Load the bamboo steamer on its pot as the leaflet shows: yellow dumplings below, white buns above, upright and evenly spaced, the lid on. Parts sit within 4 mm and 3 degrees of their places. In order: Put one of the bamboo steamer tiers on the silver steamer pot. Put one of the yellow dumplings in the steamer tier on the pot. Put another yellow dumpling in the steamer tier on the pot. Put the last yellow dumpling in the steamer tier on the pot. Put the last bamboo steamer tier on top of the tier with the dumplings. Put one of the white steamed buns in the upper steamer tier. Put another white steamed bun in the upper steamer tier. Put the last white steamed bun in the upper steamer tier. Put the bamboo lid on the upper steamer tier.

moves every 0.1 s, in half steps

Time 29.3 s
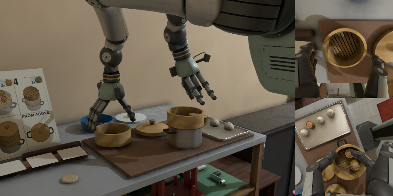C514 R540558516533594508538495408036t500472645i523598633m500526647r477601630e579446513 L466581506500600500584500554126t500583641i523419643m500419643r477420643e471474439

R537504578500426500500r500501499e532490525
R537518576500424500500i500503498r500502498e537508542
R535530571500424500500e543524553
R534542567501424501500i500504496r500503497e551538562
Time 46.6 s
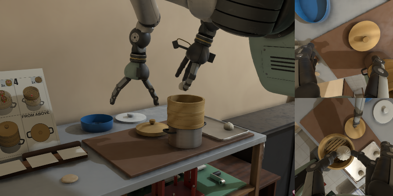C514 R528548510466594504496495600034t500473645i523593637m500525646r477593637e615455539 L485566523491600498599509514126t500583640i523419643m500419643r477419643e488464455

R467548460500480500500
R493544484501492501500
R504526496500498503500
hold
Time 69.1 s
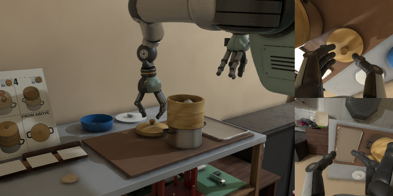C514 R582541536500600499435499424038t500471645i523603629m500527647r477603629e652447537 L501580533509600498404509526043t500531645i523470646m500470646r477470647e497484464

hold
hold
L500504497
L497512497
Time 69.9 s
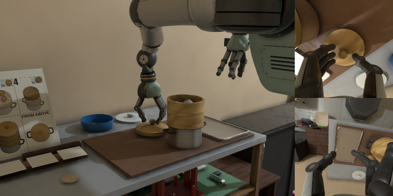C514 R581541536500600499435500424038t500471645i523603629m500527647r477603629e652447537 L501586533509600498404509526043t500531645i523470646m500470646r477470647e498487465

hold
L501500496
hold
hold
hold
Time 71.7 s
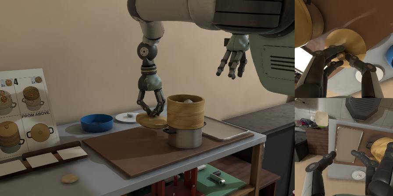C514 R581541536500600499435499424038t500471645i523603629m500527647r477603629e652447537 L501576534508600498404509526017t500512642i523493643m500477648r477494643e496482464

L500396494t500492497i500500501m500520493e497430491
L500394492t500493498m500516495r500499501e504420490
L500390494500500500500t500494499i500498501m500515496r500498501e517414492
L500388497t500495499i500498501e524424493
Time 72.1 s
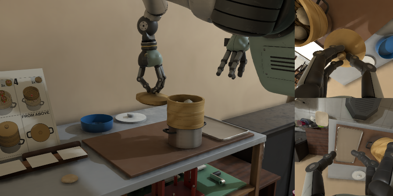C514 R581541536500600499435499424038t500471645i523603629m500527647r477603629e652447537 L501553533508600498404508526018t500514644i523492644m500478648r477493644e496465461

L509394489t500495499i500498501m500514496r500498501e521426488
L523410475500500500500t500496499i500497501m500512497r500498501e510430479
L545442451500500503500t500497499i500497501m500511497r500497501e491438464
L566474433500500503500t500498499i500496501m500510497r500497501e474458458
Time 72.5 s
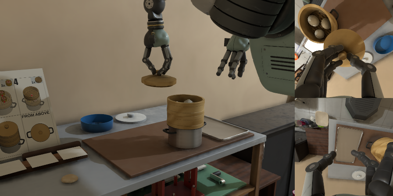C514 R581541536500600499435499424038t500471645i523603629m500527647r477603629e652447537 L509537526507600499404507526018t500516645i523490645m500479648r477491645e496449454

L575496425501500504500t500499499m500508497r500497501
L578506425501500504500i500497501m500507498r500497501
L576514429500500503500m500508498
L569520436500500503500t500494498i500500501m500509497r500500501
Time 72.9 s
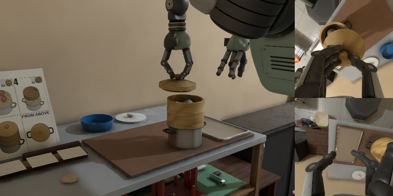C514 R581541536500600499435499424038t500471645i523603629m500527647r477603629e652447537 L525539511503600500403503526019t500518645i523487646m500481647r477488646e489446447

L549526453t500493498i500502500m500510497r500502500
L527528471t500492497
L512518486t500493498
Lt500494499m500508498r500500499
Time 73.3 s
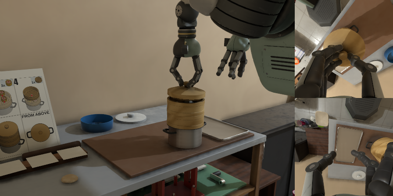C514 R581541536500600499435499424038t500471645i523603629m500527647r477603629e652447537 L530544506503600500403503526018t500517645i523488646m500481647r477489646e488449448

Lt500495499i500499500r500499500
Lt500496499m500507498
Lt500497499i500498500m500507498r500498501
Lt500498499m500506498
L497498497i500498500r500498500
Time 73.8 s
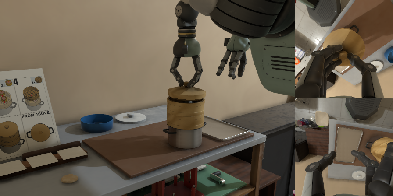C514 R581541536500600499435499424038t500471645i523603629m500527647r477603629e652447537 L530543506503600500403503526019t500517645i523487646m500481647r477488646e488449448

Lt500498499m500505498r500498500
L497498497r500499500
Lt500495498i500501500m500507498
Lt500493498i500502500m500508498r500502500
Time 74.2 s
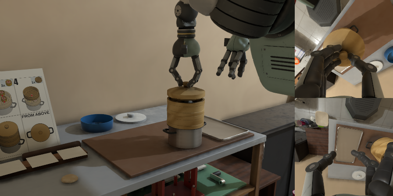C514 R581541536500600499435499424038t500471645i523603629m500527647r477603629e652447537 L530544506503600500403503526019t500518645i523486646m500481647r477487646e488449447

Lt500492497
L500500497
L501502499e507496504
L503504497t500495499m500508498
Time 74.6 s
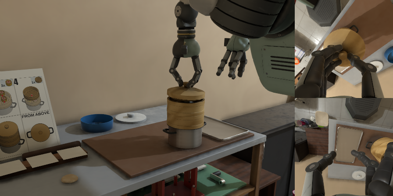C514 R581541536500600499435500424038t500471645i523603629m500527647r477603629e652447537 L530544506503600499403503526018t500517645i523488646m500480647r477489646e488448448

L501508496t500496499m500507498
L500512497t500497499i500499500r500499500
L497510497t500497499
L497506497t500498499m500506498
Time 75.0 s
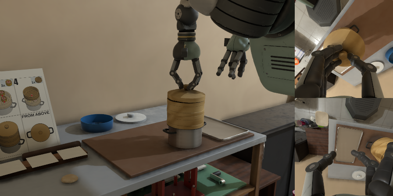C514 R581541536500600499435499424038t500471645i523603629m500527647r477603629e652447537 L530546506503600499403503526019t500517645i523487646m500480648r477488646e488449448

L500502497i500499500r500499500
hold
Lt500496499m500507498
Lt500495498i500501500m500508498r500501500
L499500496t500497499m500504499
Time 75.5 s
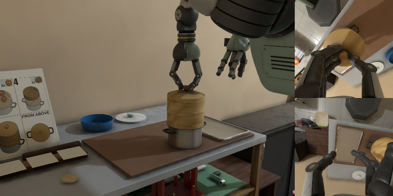C514 R581541536500600499435499424038t500471645i523603629m500527647r477603629e652447537 L530547506503600500403503526019t500518645i523487646m500481647r477488646e488450448

L499502496t500501500i500501500m500499500r500501500
Li500499500r500499500
Lt500501500i500498500m500499500r500498500
L500498497t500501500i500497500m500499500r500497500
L500496497t500502500i500497500m500498500r500497500
L500486497t500506500i500494500m500495500r500494500
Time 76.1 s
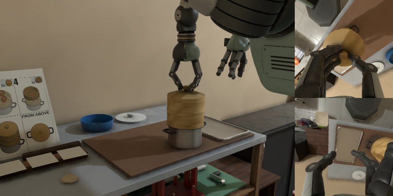C514 R581541536500600499435499424038t500471645i523603629m500527647r477603629e652447537 L530547506503600500403503526023t500519645i523485646m500479647r477486646e488450448

L500472497t500508499i500491500m500493499r500490500
L488460487t500510499i500489500m500492499r500488500
L468456470t500507500i500491501r500490501
L447462454m500498500
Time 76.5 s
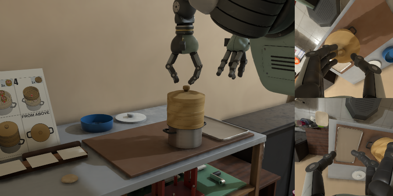C514 R582541536500600499435499424038t500471645i523603629m500527647r477603629e652447537 L527540504503600500403503526039t500528645i523475646m500472647r477475646e486446444

L433470445t500502500e466470433
L428476442m500501500r500499500e473462429
L435476446e473474434
L446480455e474490447
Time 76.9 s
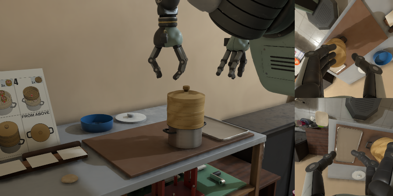C514 R581541536500600499435500424038t500471645i523603629m500527647r477603629e652447537 L512534493503600500404503526041t500530645i523472647m500471647r477472647e478440428

L460488467
L476492478
L490496490
L499498496
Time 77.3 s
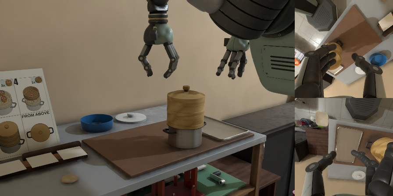C514 R581541536500600499435500424038t500471645i523603629m500527647r477603629e652447537 L506532488503600500404503526041t500530645i523472647m500471647r477472647e475439422

hold
hold
hold
hold
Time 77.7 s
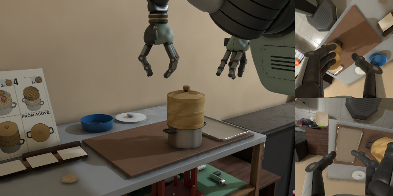C514 R581541536500600499435500424038t500471645i523603629m500527647r477603629e652447537 L506532488503600500403503526041t500530645i523472647m500471647r477472647e475439422

hold
hold
hold
hold
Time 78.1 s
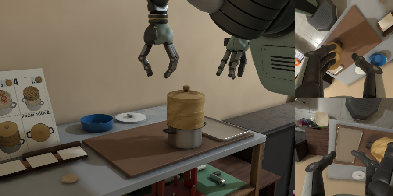C514 R581541536500600499435500424038t500471645i523603629m500527647r477603629e652447537 L506532488503600500403503526041t500530645i523472647m500471647r477472647e475439422

hold
